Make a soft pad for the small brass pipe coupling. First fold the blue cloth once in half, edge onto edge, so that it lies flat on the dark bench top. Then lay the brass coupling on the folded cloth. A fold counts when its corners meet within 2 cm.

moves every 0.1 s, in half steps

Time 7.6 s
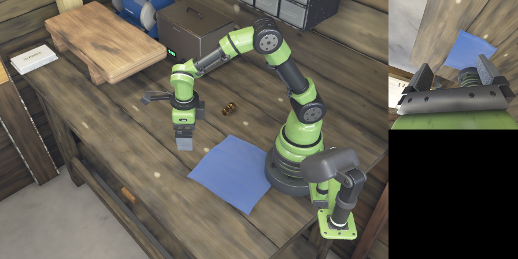C545 R488690435500600500508500600094

R500500500500500500489
R508514497500506500500
R518536491502516499473
R531564485503528498500
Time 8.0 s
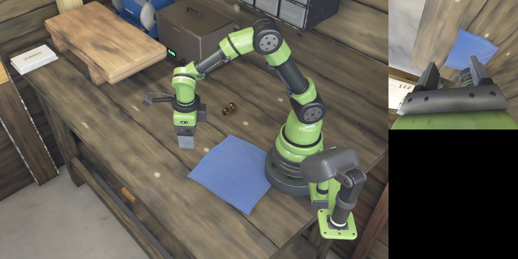C545 R489693435500600500512500599066

R544588479505538497484
R551602476506544498500
R555608474508546497483
R553606475508548497500
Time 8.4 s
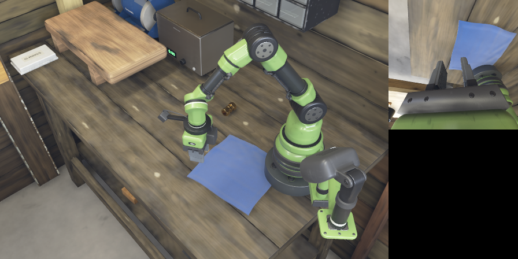C545 R496708431502600504534496594033

R551602476505550497492
R548600479505546497500
R545600481503542498500
R535602484503534498500
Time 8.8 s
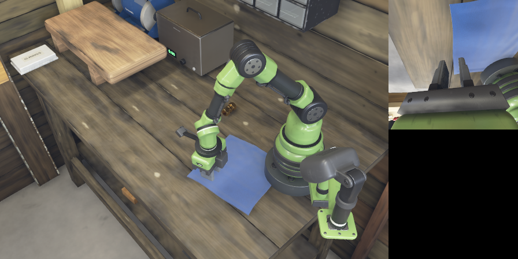C545 R504724428504600506555492583024

R524602489503528498500
R515590493502518499500
R508568497
R503544498
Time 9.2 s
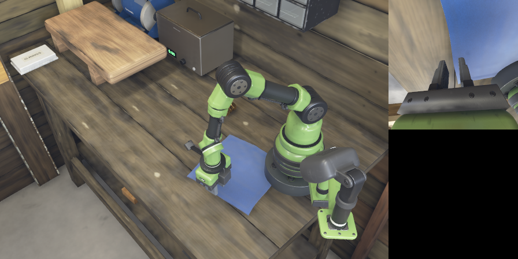C545 R506737427506600507563491577024

R502522499500502500500
hold
R500502500
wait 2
R500516500
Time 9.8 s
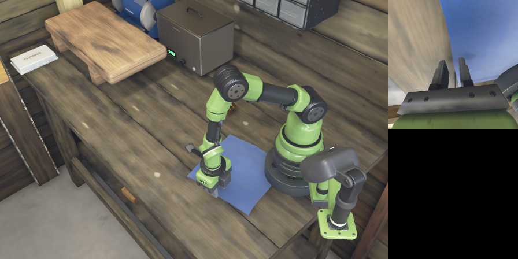C545 R506739427506600507563491577024

R500530500
R500538500
R500536500
R500528500
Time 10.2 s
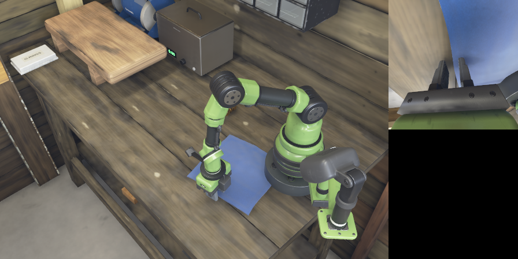C545 R506743427506600507563491577024

R501520502
R500512500
hold
hold
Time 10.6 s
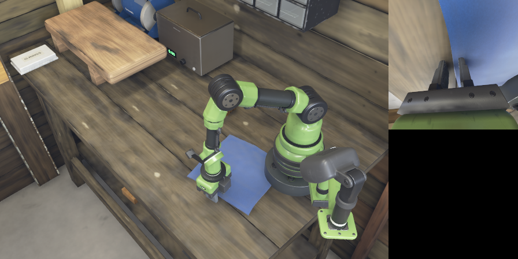C545 R506745427506600507563491577024

hold
R500508500
R500506500
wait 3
R500506500500500500476
R500504500
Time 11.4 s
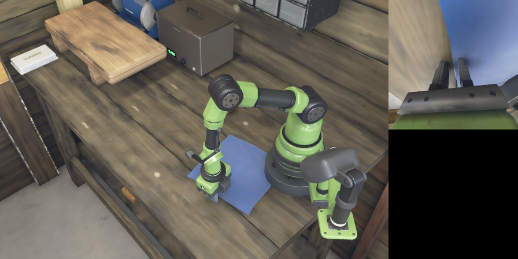C545 R506745427506600507563491577023

hold
R500504500
hold
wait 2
R484498482498500501500
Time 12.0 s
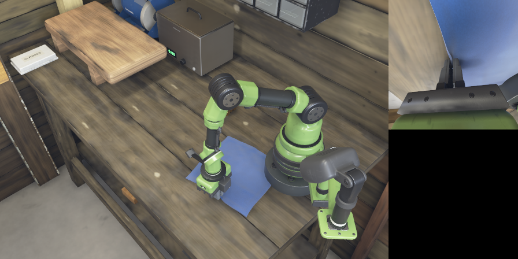C545 R506745427506600507563491577005

R465490461497500502500
R442490432493500504500
R429494412492500505500
R423498402490500506500
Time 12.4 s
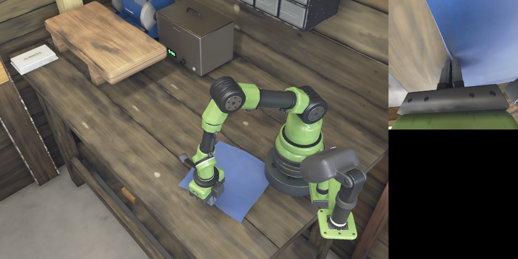C545 R499744419504600505564493577003

R423498402489500509500
R435498418
R450498437
R468498461495500503500
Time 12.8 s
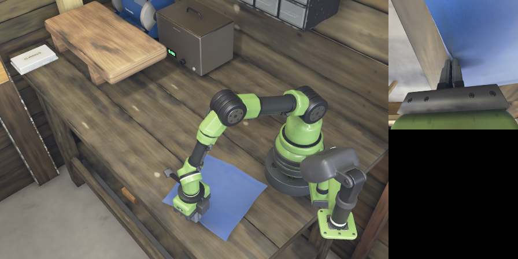C545 R489743406501600501564498577003

hold
hold
hold
hold
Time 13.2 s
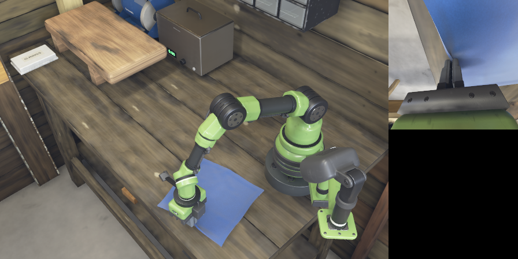C545 R487743404500600500564500577003

hold
R510484512500494500500
R523468528500490500500
R540460551
R552462569
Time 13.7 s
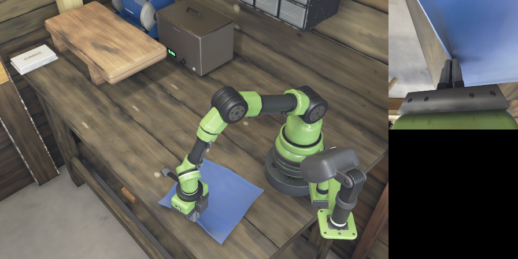C545 R489740407500600500561501579003

R563472583
R571482592
R574492597
R577498601
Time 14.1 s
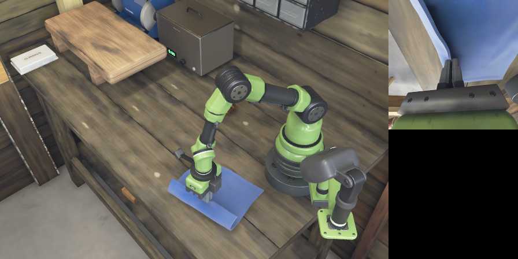C545 R499736420500600499560501580003

R577500601
R575502599
R570508590
R563516579
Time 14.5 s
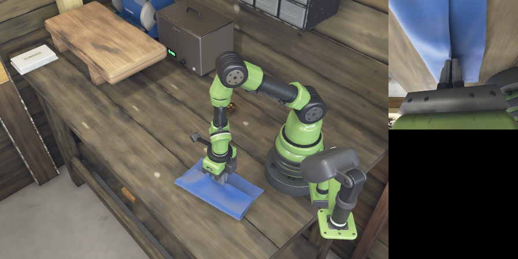C545 R510736435499600500560500580003

R551522565
R541526549
R526520533
hold
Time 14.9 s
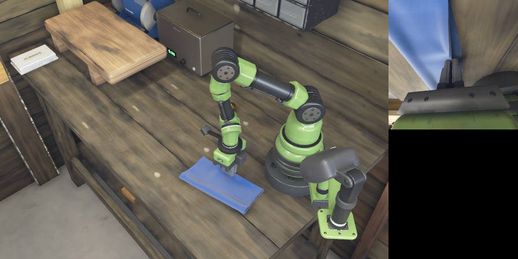C545 R517740444500600500560500580003

R507504507
hold
hold
hold
hold
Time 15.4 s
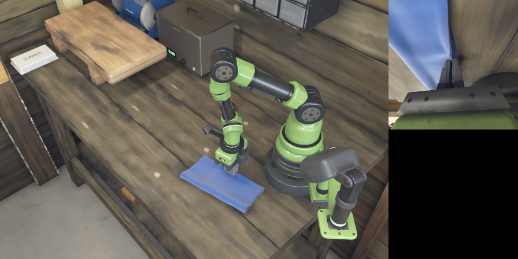C545 R518740445500600500560500580003

R500500500500500500533
hold
hold
hold
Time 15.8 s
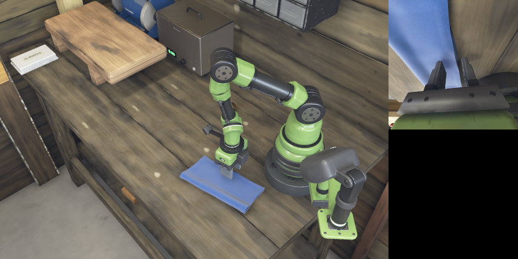C545 R518740445500600500560500580036

hold
hold
R499472510500506500507
R500448522500514500511
R500438538500524500500
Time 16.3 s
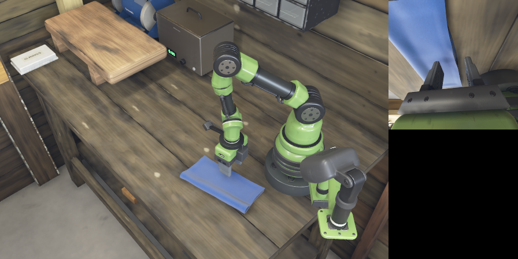C545 R518736447500600500563500577047

R502446551500534500500
R503464560500542500500
R503478564500548500500
R504488569502550499500
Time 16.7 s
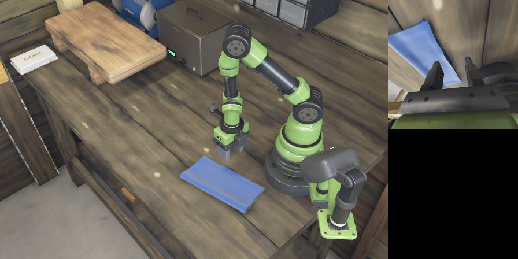C545 R519730456500600500578500562047

R503492574502552499503
R502496577502552499500
R502498577500552500500
R502500577500552500500
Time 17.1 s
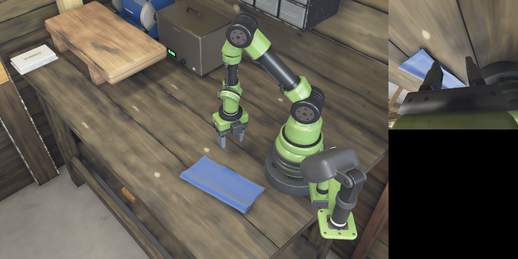C545 R519729467500600500592500538050

R504500576500554500500
R505500578500554500500
R505500578500554500503
R503500579502554499500
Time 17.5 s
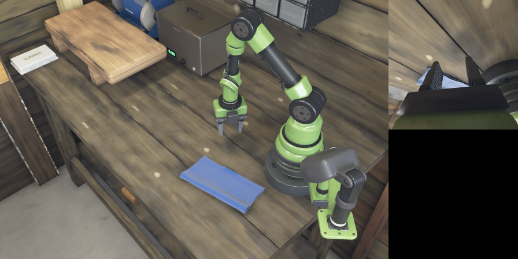C545 R519729479500600499599500511050

R503498579502552499504
R503498579503552501500
R503498579503552501506
R503498579500552500500
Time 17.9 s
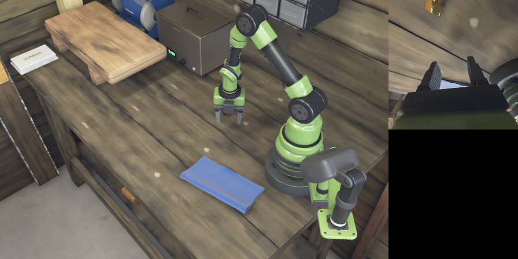C545 R519729491500600500599500483056

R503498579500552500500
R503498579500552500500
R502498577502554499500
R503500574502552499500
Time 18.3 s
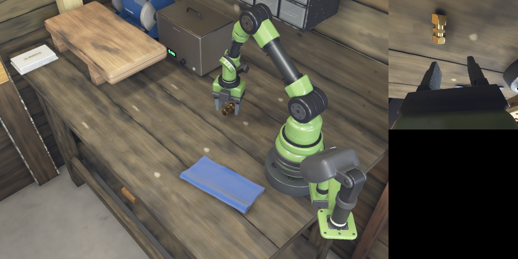C545 R520729503500600499590500457056

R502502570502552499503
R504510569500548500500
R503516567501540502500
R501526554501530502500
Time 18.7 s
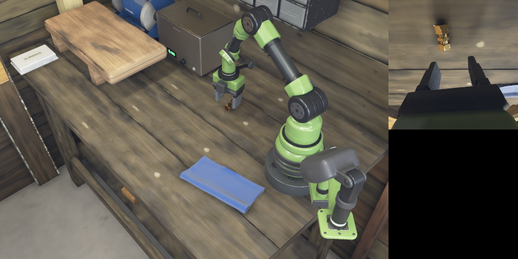C545 R520730512500600499578500437059

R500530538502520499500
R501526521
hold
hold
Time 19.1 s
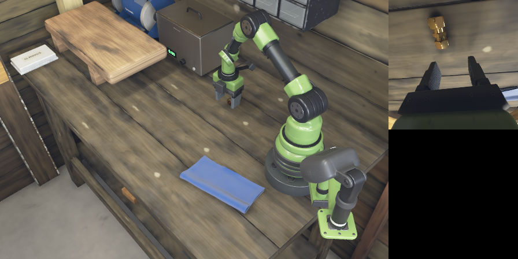C545 R520734517501600500572500431059

hold
hold
R508500516501502502500
R519500533500506500500
R529500553500510500500
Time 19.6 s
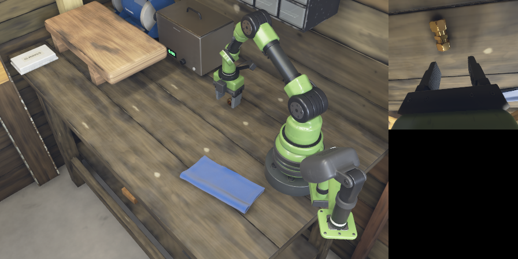C545 R521734519500600500572500430059

R534500564500512500500
R532500560500510500500
R528500551500508500500
R519500533500506500500
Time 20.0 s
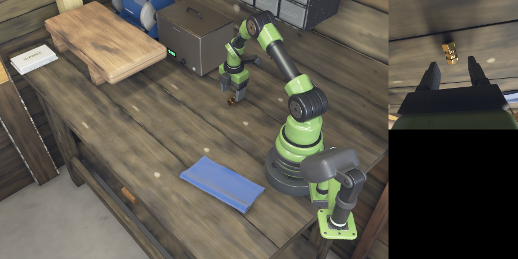C545 R526734528500600500568500426059

R511500517
hold
hold
hold
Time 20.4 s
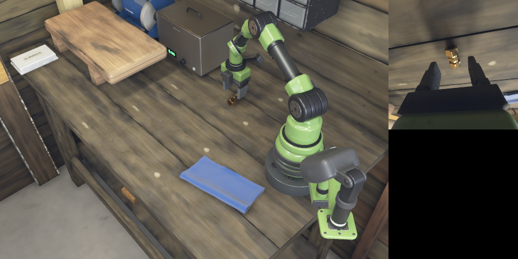C545 R527734530500600500566500425059

R500526500
R500550500
R500564500500498500500
R500558500
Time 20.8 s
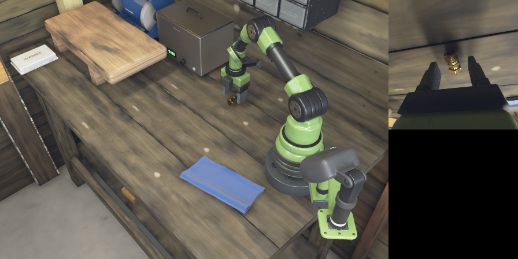C545 R527741530500600500567500425059

R500538500
hold
R500508500
R500502500500500500460
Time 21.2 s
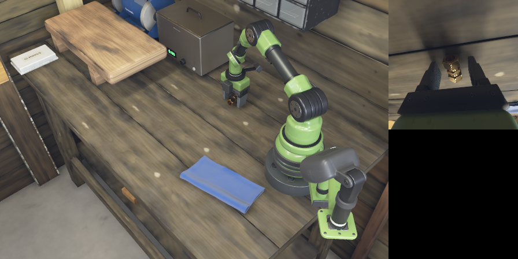C545 R527744530500600500567500426059

R500502500500500500460
R500500500500500500460
R500500500500500500468
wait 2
R500472496500496500500
